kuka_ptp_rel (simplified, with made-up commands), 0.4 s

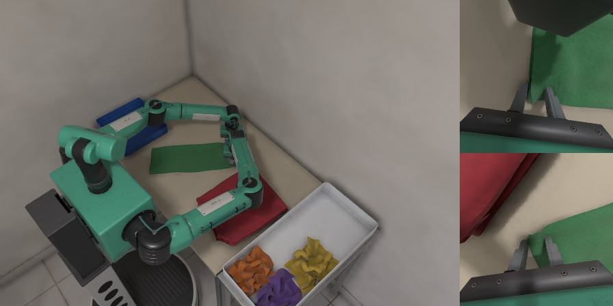R joints 81 10 -101 65 -90 70 -169, 684 2 14, 0 9 -100, -70 71 6, 32. L joints 80 9 -99 43 -85 79 85, 754 99 14, -9 -3 -100, -78 63 5, 32. Torso joints 647. Base. Camera -114 -799 1543, 43 44 -79, 72 -69 0

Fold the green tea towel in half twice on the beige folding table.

R: PTP_REL {A1 -0.03, A2 0.24, A3 0.12, A4 0.80, A5 0.02, A6 -0.20, A7 0.47}
R: GRIP(23.5)
L: PTP_REL {A1 0.16, A2 0.44, A3 -0.30, A4 1.11, A5 -0.22, A6 0.37, A7 0.42}
L: GRIP(24.1)
